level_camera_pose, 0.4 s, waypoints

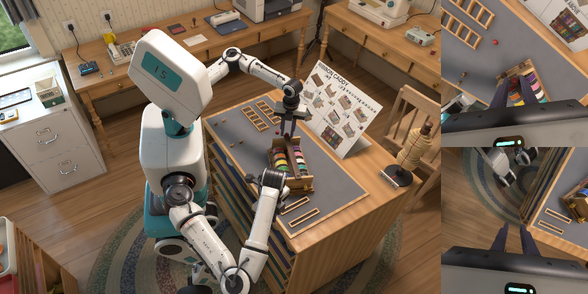R 109 1019 542, 0 100 0, 72 0 69, 32. L 241 1062 1006, 1 100 0, 96 -1 -29, 31. Base. Camera 1212, -4 75 66, 100 6 0
R527755385500600500572500569032 L560766502501600500596499471031 B500500500

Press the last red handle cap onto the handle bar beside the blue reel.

L559758507501600500593499463034
